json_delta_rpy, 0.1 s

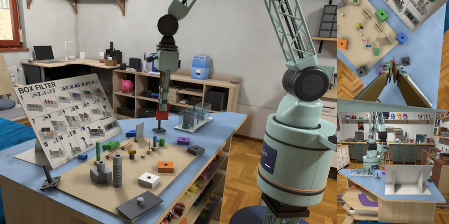R 618 -92 156, 2 1 -100, 11 -99 -1, 3. Base. Camera 751 1013 465, -14 -95 -29, -99 13 6

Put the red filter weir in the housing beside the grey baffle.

{"arm": {"position": {"x": -17.1, "y": -16.6, "z": 2.7}, "rotation": {"roll": 0.1, "pitch": 0.2, "yaw": -4.1}, "grip": 0.00}}
